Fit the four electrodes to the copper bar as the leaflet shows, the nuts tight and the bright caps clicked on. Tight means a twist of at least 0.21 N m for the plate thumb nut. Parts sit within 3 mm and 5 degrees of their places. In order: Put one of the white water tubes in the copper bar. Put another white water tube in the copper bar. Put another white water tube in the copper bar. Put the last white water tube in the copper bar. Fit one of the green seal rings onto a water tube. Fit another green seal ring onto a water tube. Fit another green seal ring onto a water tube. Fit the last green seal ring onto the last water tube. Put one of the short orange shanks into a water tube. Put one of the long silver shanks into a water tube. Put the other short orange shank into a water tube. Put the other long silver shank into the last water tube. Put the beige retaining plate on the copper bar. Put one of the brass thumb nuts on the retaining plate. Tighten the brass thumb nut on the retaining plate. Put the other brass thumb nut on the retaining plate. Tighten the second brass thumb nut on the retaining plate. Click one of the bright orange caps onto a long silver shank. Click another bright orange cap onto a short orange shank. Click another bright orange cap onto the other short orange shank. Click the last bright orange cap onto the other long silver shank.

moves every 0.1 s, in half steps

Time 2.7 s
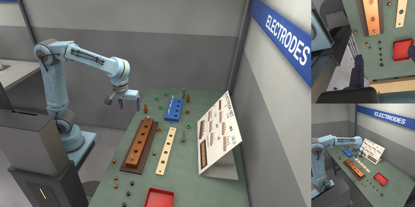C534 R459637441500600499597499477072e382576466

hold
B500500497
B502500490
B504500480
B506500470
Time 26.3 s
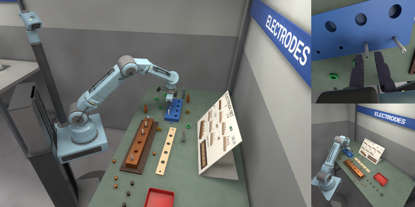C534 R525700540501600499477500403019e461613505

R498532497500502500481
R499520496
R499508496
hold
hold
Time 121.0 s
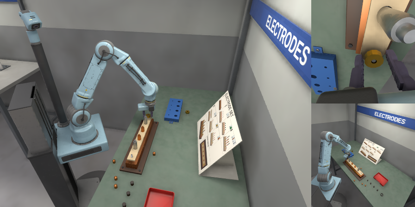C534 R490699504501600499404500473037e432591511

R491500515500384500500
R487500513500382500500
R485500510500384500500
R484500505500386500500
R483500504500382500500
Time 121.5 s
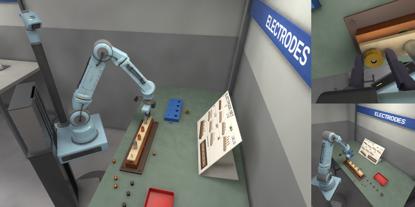C534 R487699507501600500482500402037e431588501

R483500499500384500500
R482500495500386500500
R485500491500386500500
R488500489500390500500
R491498487500390500500
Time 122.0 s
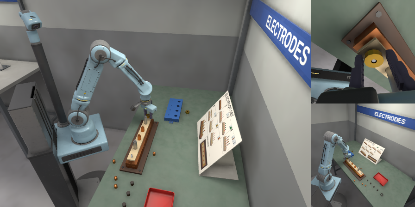C534 R483699506501600500579499439037e430587492

R495500484500388500500
R496500483500390500500
R499500484500392500500
R503500483500394500500
R506500484500394500500
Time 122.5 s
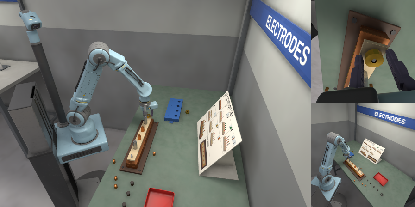C534 R482699502501600500596499528037e431587483

R511500488500392500500
R513502491500394500500
R509502496501428502500
R503500498501472502500
hold
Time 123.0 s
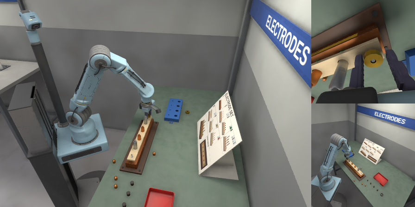C534 R484699499500600500543500590037e433588476

hold
R501500502500506500463
R501500504500516500500
R494500506500552500500
R491500508500590500500
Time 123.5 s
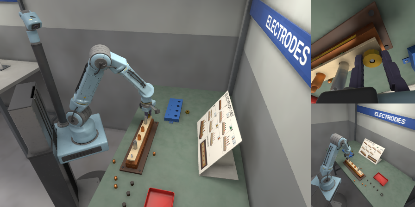C534 R484699500500600500559500581029e433588478

R491500511500610500500
R492500513499612498500
R495500515500614500500
R498500516500614500500
R503500515500610500500
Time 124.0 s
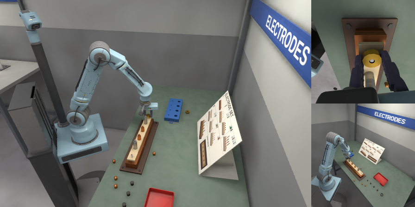C534 R482699503501600500599499488028e431587488

R504500514500610500500
R509500513500612500500
R511500509500610500500
R513500508500612500500
R515500505500616500500
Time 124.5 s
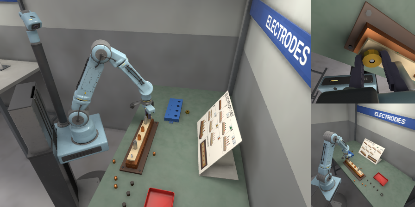C534 R484699506501600500537500407028e430587496

R516500502500616500500
R516500499500616500500
R516500495500618500500
R515500490500616500500
R513500487500618500500
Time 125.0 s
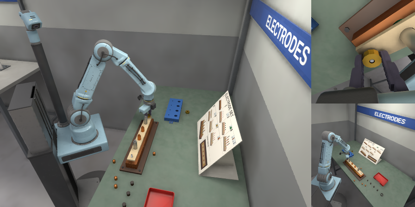C534 R488699506501600500433500425028e431589505

R510500486500618500500
R506500484500616500500
R503500483500618500500
R501500483498618501500
R496500483498616501500
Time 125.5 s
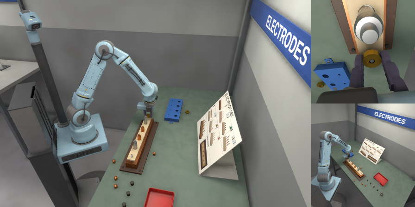C534 R489699502501600500404501528028e431592515

R493500486500616500500
R490500488500618500500
R491500489500588500510
R496500493500542500509
R502500496498486501500
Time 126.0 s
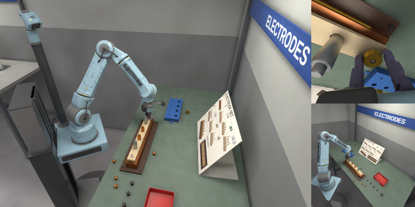C534 R488699499501600500458501591037e430595524

R511500502498432501500
R514500507500400500500
R510500512500390500500
R507498514500392500500
R504500517500390500500
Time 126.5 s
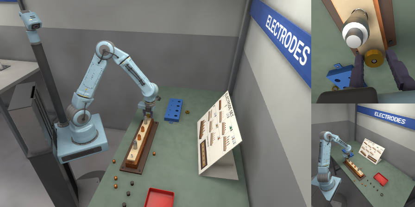C534 R490699502501600499404501527037e431592515

R501500516500392500500
R497500517501390502500
R495500515500392500500
R492500513500394500500
R486500512500390500500
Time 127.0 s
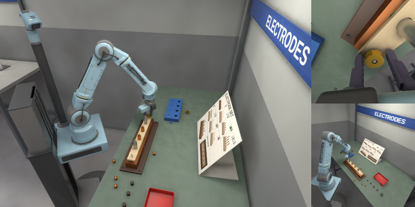C534 R489699506501600500427500431037e432590506

R487500509500390500500
R484498505500394500500
R483500504500392500500
R483500499500392500500
R483500497500390500500
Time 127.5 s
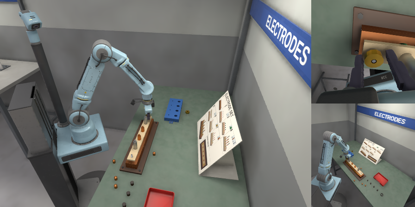C534 R485699507501600500523500403037e431588498

R486500493500392500500
R488500489500392500500
R490500488500392500500
R492498484500390500500
R496500483500390500500
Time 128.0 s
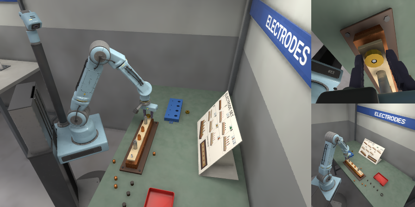C534 R482699504501600500596499471037e430586489

R499500484500392500500
R502500484500392500500
R506500484500392500500
R510500486500394500500
R512500490501392502500
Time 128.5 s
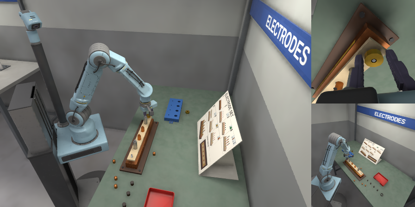C534 R483699500501600499580500560037e432587480

R510500493501416502500
R506502498500460500500
hold
hold
hold
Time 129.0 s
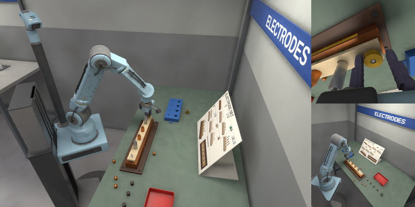C534 R484699499501600499543500590037e433589476

R499500503500504500463
R499500503500514500500
R496500505500552500500
R491500508500592500500
R491500511500610500500
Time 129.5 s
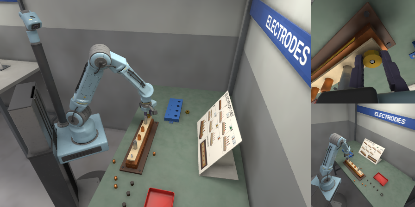C534 R483699501500600500574500567029e433588480

R493500512500612500500
R496500512500612500500
R499500513500612500500
R502500513500610500500
R503500512500612500500
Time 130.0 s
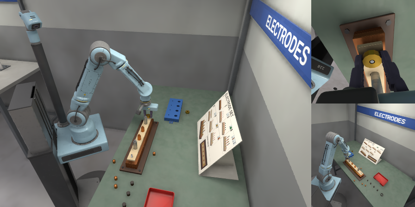C534 R483699504500600500595500468028e431587489

R508500512500612500500
R508500509500610500500
R512500507500614500500
R512500504498614501500
R513500501498616501500
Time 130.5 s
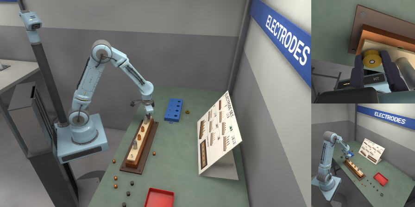C534 R485699506501600500516500401028e431588498

R513500498500616500500
R513500494500616500500
R512500492500616500500
R509500489500618500500
R508500487500616500500
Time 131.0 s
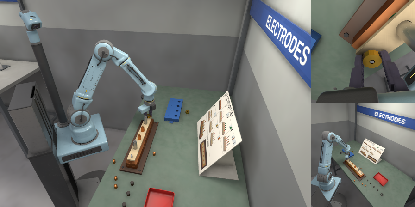C534 R489699505501600500419501442028e431590507

R505500485498618501500
R502500484498618501500
R497500485500616500500
R495500484500616500500e496514545
R491500487500618500500
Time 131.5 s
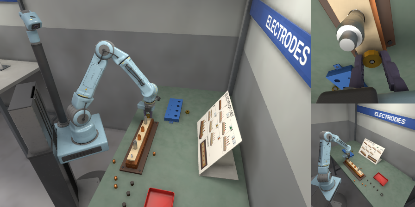C534 R489699501501600500413501549028e431593517

R490500488498616501500
R492500491498588501510
R496498493500544500509
R503500498500484500500
R509500503500430500500
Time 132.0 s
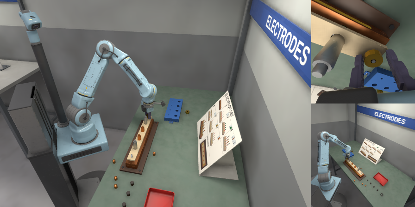C534 R488699499501600499452501588037e430595524

R513500508500400500500
R509500511500392500500
R509500513500390500500
R505500516500390500500
R501500516500392500500
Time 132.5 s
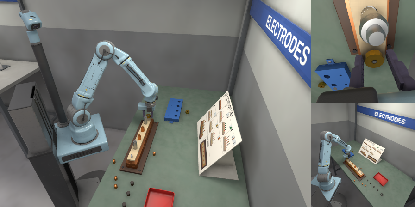C534 R490699502501600499402501517037e432592513

R497500517500392500500
R494500516500392500500
R490498514500392500500
R489500512500392500500
R487500509500392500500
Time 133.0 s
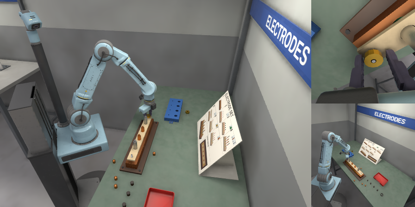C534 R488699506501600500444500417037e431589505

R484500505500392500500
R482500502500390500500
R483500499500390500500
R483498497500390500500
R486500493500392500500
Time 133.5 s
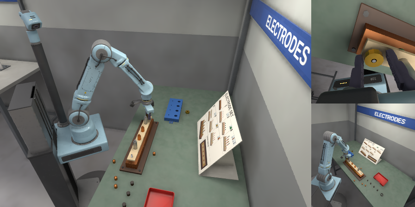C534 R484699507501600500543500410037e430587496

R488500489500392500500
R490500488500394500500
R491500487500392500500
R496500483500390500500
R500500481500390500500
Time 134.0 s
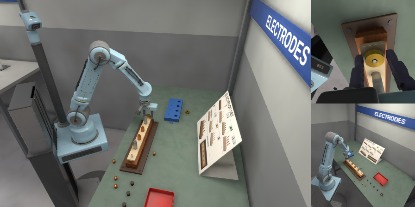C534 R482699503500600500600500491037e430587487

R501500483500392500500
R505500485500392500500
R510500486502390499500
R513500491501394502500
R511500495500416500500
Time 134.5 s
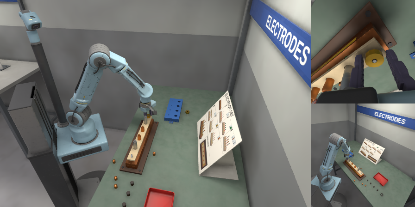C534 R483699500501600500566500575037e433588478

R506500498500462500500
hold
R500502500500500500500
hold
R500500500
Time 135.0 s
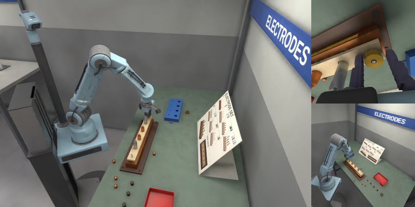C534 R484699499501600499543500590037e433588476

R501500502500502500463
R501500502500506500500
R498500504500532500500
R493500507500574500500
R491500508500602500500
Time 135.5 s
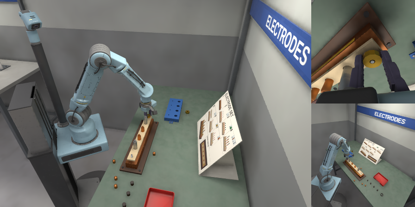C534 R483699501501600500574500567029e433588479

R492500510500610500500
R493500512500610500500
R496500512500612500500
R499500513500612500500
R502500511500612500500
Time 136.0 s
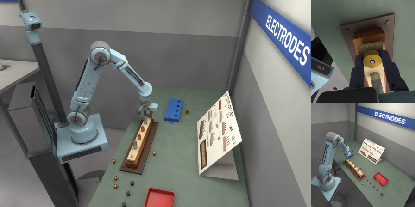C534 R483699504501600500595499468028e431587488

R505500511500612500500
R507500510500612500500
R509500506500612500500
R511500505500614500500
R511500502498616501500
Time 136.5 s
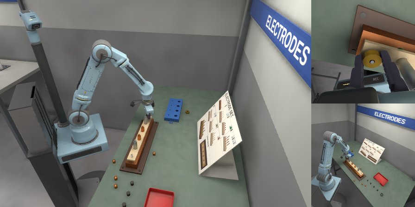C534 R485699506501600500527500404028e431587497

R512500500498618501500
R511500495500618500500
R510500493500618500500
R508500490500616500500
R507500488500620500500
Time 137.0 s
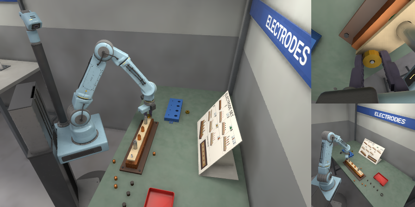C534 R489699505501600499426500433028e431589506

R505500485501618502500
R502500484501616502500
R497500485500616500500
R496500486500616500500
R493500486500616500500
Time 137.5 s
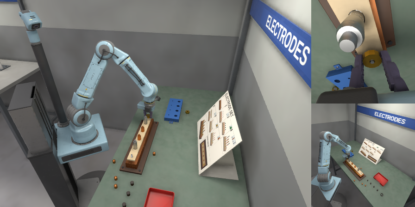C534 R489699501501600500408501538028e431592516

R490500488500616500500
R489500491500610500510
R493500493500570500509
R499500496500516500500
R507500500500456500500
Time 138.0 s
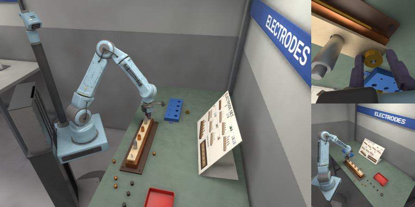C534 R488699499501600499453501588038e430595524

R511500505500412500500
R511500509500394500500
R510500512498390501500
R507500514498392501500
R502500518500392500500
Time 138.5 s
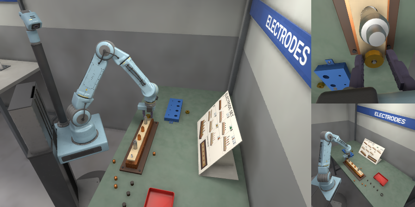C534 R490700502501600499400501507038e432592514

R499498517500394500500
R495500515500392500500
R493500514501392502500
R489500512500392500500
R486500512500390500500
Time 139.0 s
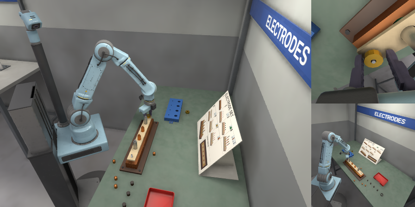C534 R488700506501600500444500417038e432589505

R486498507500394500500
R485500503500392500500
R484500501500392500500
R483500499500392500500
R484500494500390500500
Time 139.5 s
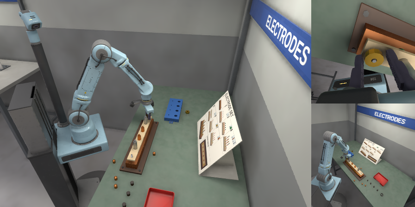C534 R484699507501600500542499409038e431587497

R486500490500392500500
R488500489500392500500
R491500487500392500500
R495500484500390500500
R496500483500392500500
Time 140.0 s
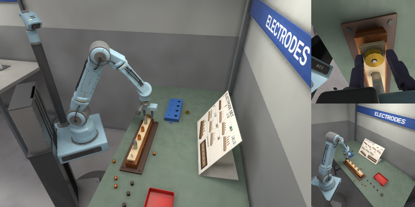C534 R482700503501600500600499490038e430587488

R499500484500390500500
R503500483500390500500
R509500485500394500500
R511500488500394500500
R513500491501398502500
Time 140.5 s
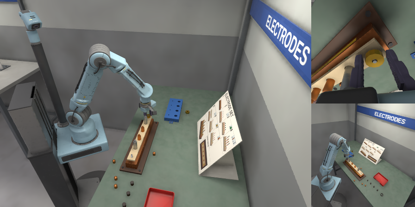C534 R483700500501600499567500574038e432588478

R509500496501436502500
R504502499500478500500
hold
R498500501
R498500501500502500462
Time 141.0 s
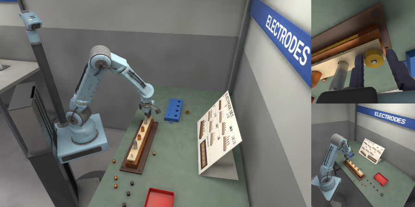C534 R484700499501600499543500590037e434589476

R499498503500504500500
R499500503500514500500
R495500503500552500500
R492500506500590500500
R491500508500608500500
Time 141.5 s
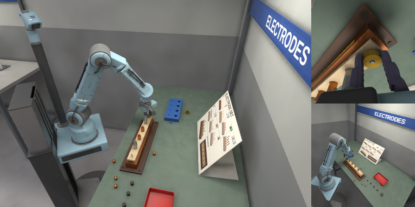C534 R483700501501600500573500568029e433588479

R492500510500612500500
R495500511500614500500
R498500511500612500500
R498500508500590500500
R499500503500562500500
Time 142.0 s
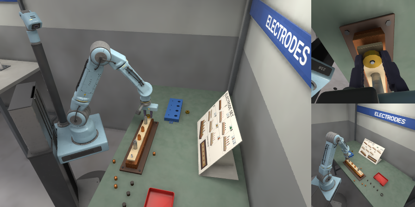C534 R483700504501600500596499471028e431587488

R498500501500544500500
R498500501500540500500
R498500501498538501500
R498500501498538501500
R498500501500538500500
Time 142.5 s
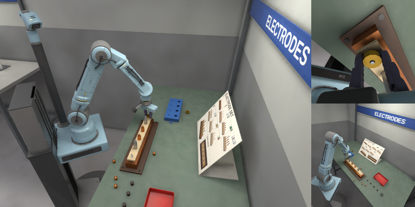C534 R483700505501600500581499442028e431587491

R500500500500538500500
R500500500498538501500
R500500500498538501500
R500500500498540501500
R500500500498540501500
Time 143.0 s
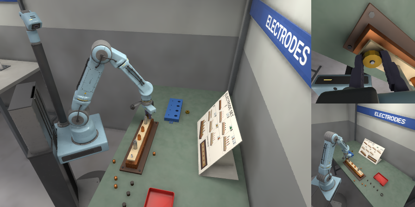C534 R484700506501600500552500415028e431587494

R500500500498550501500
R506500501498582501500
R507500500498596501500
R504500499500576500500
R502500499500552500500
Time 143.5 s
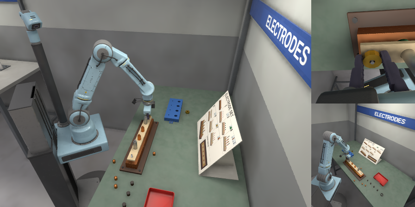C534 R487700507501600500493500400028e431588500

R501500497499542503500
R499500498499538503500
R499500498500538500500
R501500497500552500500
R504500495501584502500
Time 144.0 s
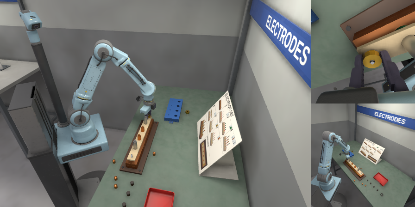C534 R488700506502600499447500415028e431589503

R504500492501594502500
R503500493501576502500
R499500496501550502500
R498500497501540502500
R498500497500540500500
